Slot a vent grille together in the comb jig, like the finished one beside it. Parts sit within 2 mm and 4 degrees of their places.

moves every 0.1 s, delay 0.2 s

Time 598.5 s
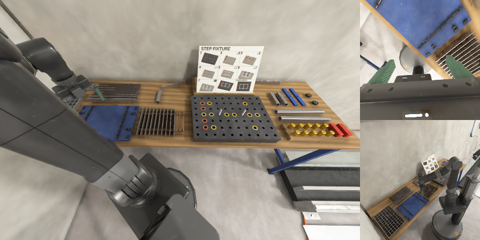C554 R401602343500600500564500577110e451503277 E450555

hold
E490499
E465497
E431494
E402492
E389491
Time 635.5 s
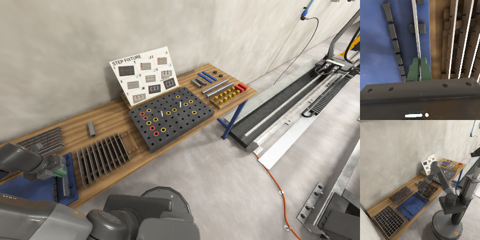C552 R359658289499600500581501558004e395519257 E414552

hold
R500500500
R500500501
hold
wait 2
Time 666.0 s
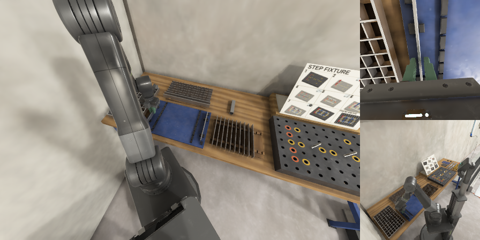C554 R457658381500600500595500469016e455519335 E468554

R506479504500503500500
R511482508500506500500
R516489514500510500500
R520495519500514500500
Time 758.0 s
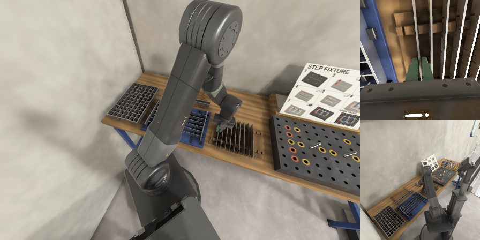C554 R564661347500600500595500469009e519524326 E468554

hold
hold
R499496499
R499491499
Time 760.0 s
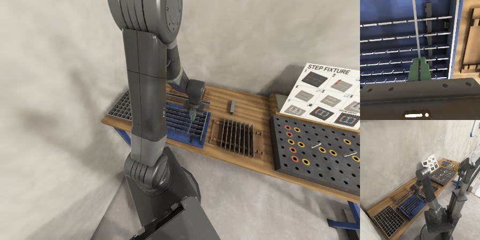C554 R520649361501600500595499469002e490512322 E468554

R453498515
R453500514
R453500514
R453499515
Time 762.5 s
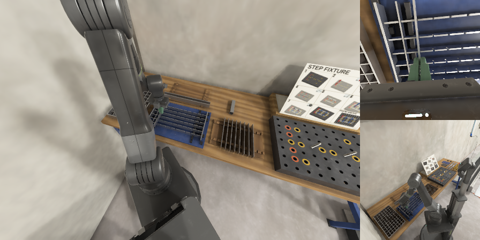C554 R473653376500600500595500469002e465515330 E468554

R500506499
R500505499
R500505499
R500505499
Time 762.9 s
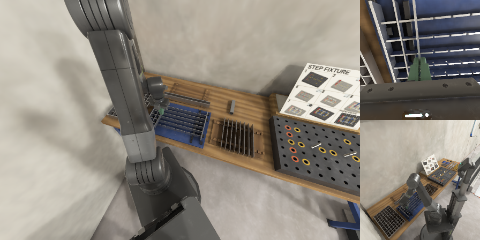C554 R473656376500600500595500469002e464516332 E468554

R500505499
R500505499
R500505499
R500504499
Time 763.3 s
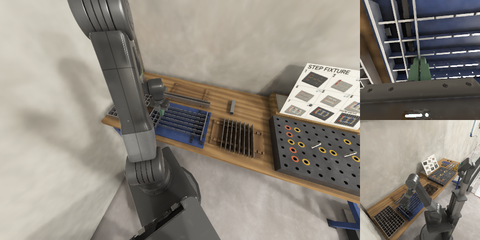C554 R473658376500600500595500470002e464518334 E468554

R500503499
R500503499
hold
hold
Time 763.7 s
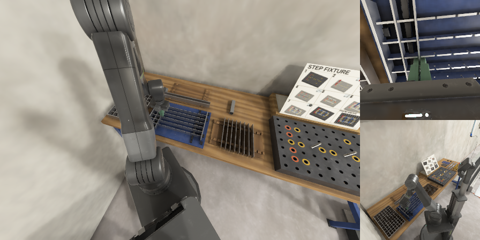C554 R473660376500600500595500469002e464518336 E468554

R500502499
R500501499
R500499499
R500498499
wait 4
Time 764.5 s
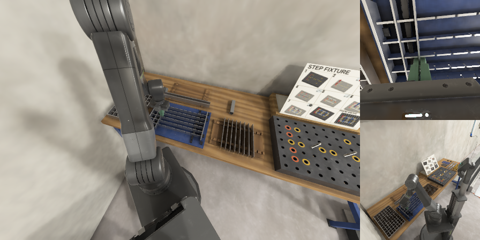C554 R473659376500600500595500469002e464518336 E468554

R499500499
R499501499
R500501499
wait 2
R500500499500500500514
R500500499500500500513
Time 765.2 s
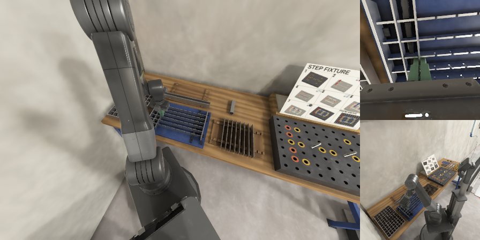C554 R473660376500600500595500469002e464518336 E468554

hold
hold
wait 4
R500496500
R500492500
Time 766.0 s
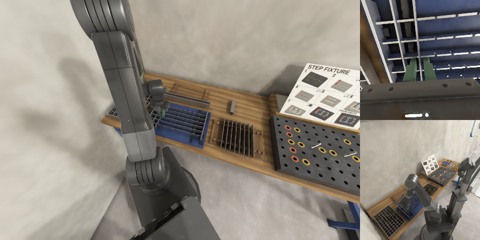C554 R473660376500600500595500469015e464518336 E468554

R500486499
R501481498
R507480496
R515484494
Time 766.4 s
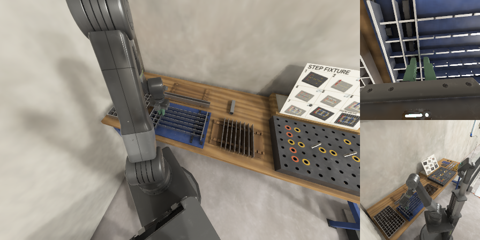C554 R473657376500600500595500469015e464517333 E468554

R525491491
R534497488
R541499486
R544500485
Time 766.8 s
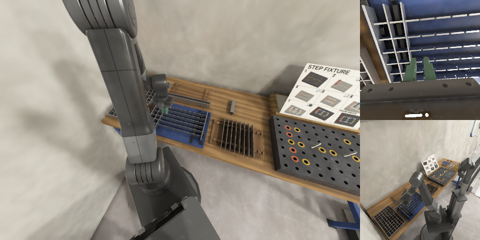C554 R481650374500600500595500469015e468513327 E468554

R545501485
R544501484
R544500484
R545499484
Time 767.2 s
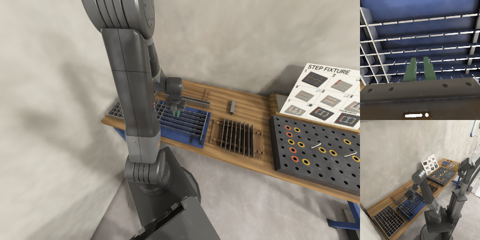C554 R500651368499600500595501469015e477512325 E468554

R545500485
R544501485
R543500485
R543499485
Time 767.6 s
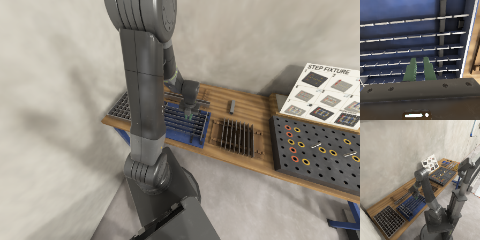C554 R519651362499600500595501469015e487513324 E468554

R544500485
R545500484
R544500484
R543499485
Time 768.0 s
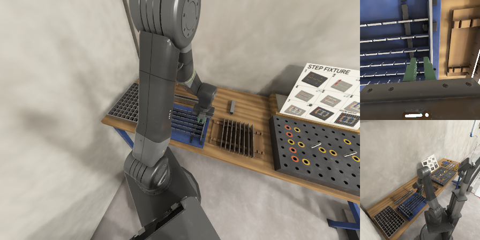C554 R538651355499600500595501469015e498514323 E468554

R543499486
R542500486
R538500487
R531501489
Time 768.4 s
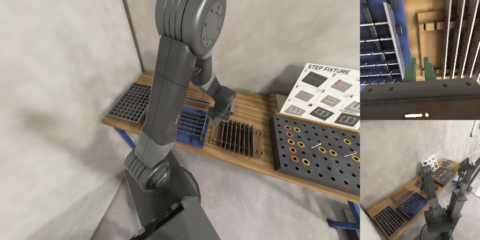C554 R556651349500600500595500469015e508517321 E468554

R522504492
R513509495
R506513498
R501515499
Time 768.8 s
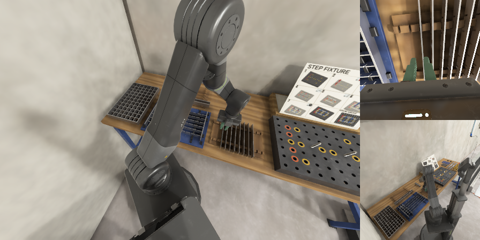C554 R568652345500600500595500469015e516520321 E468554

R499514499
R498511499
R499509499
R499506499
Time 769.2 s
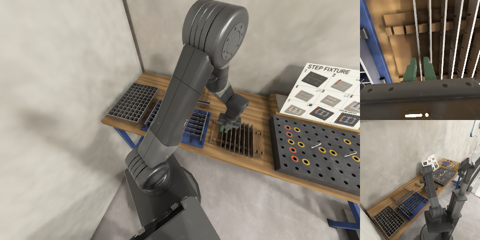C554 R570658345500600500595500469015e521523323 E468554

R499503500
hold
R499500500
hold
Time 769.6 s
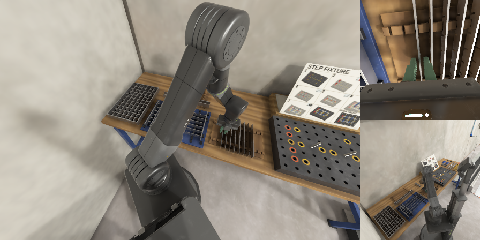C554 R569661345500600500595500469015e522525324 E468554

hold
hold
hold
R498499500
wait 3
R500500501
R501500501500500500494
hold
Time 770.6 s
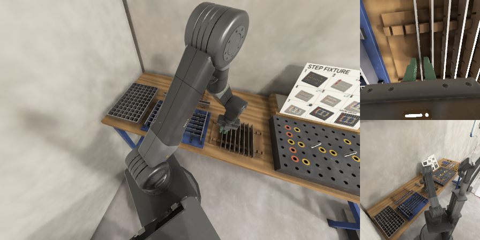C554 R569661345500600500595500469015e522525325 E468554

hold
hold
hold
hold
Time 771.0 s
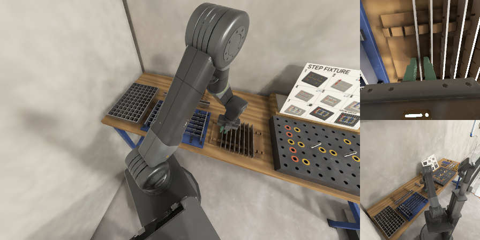C554 R570661345500600500595500469012e522525325 E468554

R499499500500500500492
hold
hold
hold
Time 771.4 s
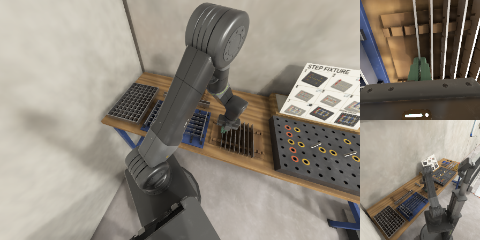C554 R570661345500600500595500469002e522525325 E468554

R499496500
R499492499
R499485499
R498480500
R497477501
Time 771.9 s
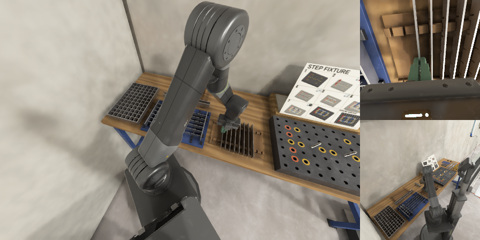C554 R569659345500600500595500469002e521524324 E468554

R493479503
R483486506
R472493509
R463497512
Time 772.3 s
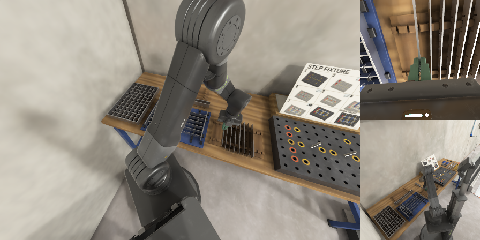C554 R568651346500600500595500469002e516520320 E468554

R457499514
R454500515
R453500515
R453499514
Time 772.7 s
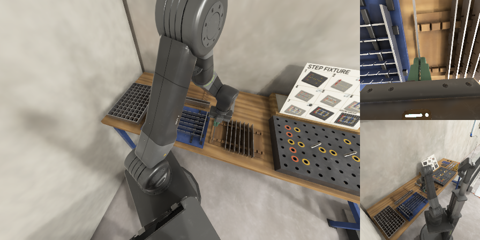C554 R554649350500600500595500469002e507516321 E468554

R453499514
R453499515
R453498515
R453498515
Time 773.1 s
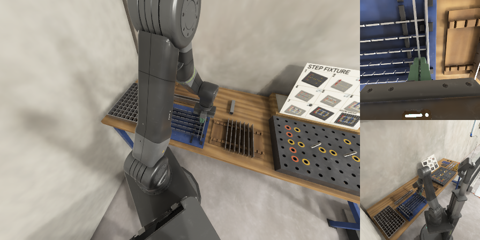C554 R534649357500600499595499469002e496513322 E468554

R454498516
R454499516
R454499515
R453499514
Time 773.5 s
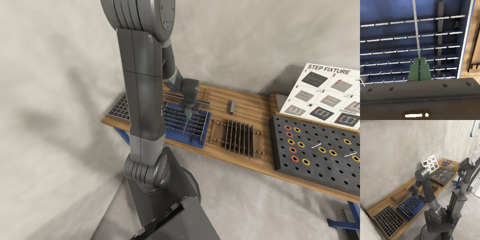C554 R514648363501600499595499469002e485512323 E468554

R454499514
R458499513
R463499511
R470500509
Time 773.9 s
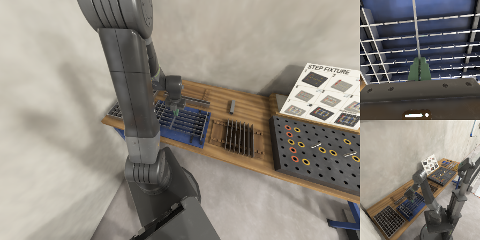C554 R495648369501600500595499469002e476512324 E468554

R477502507
R486505504
R494507501
R498507500
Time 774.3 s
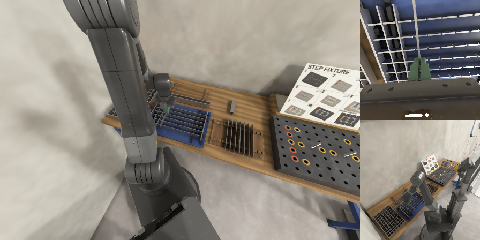C554 R482649374500600500595500469002e470512325 E468554

R500506500
R500504499
hold
hold
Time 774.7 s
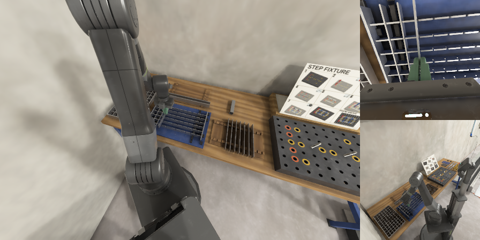C554 R480652374500600500595500469002e469514328 E468554

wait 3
R500499499
hold
hold
R500501499
R500503499
R500505499
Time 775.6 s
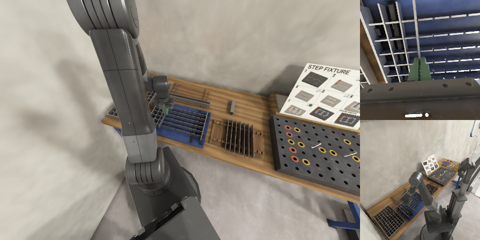C554 R480652374500600500595500469002e469514328 E468554

R500506499
R500506499
R500506499
R500505499
